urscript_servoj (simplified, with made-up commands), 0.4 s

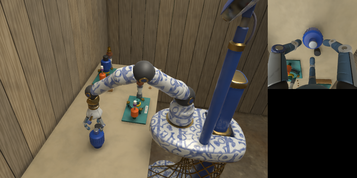R joints -39 47 -39 96 36 51 14, 546 97 173, 0 0 -100, 87 -49 0, 69, tips 0 -43 147, 36 21 146, -38 22 147. Torso joints 593. Base. Camera 223 904 1042, 10 -81 -57, -99 -15 3
servoj([-0.6744, 0.8120, -0.6835, 1.6715, 0.6327, 0.8935, 0.2406])
rq_move(130)
set_thumb([0.000, -0.043, 0.147])
set_index([0.036, 0.021, 0.146])
set_middle([-0.038, 0.022, 0.147])
set_torso([0.593])
set_base([0.000, 0.000, 0.0000])

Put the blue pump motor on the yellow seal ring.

servoj([-0.6673, 0.8242, -0.6754, 1.6693, 0.6384, 0.8842, 0.2366])
rq_move(133)
set_thumb([0.000, -0.041, 0.147])
set_index([0.035, 0.021, 0.147])
set_middle([-0.036, 0.021, 0.147])
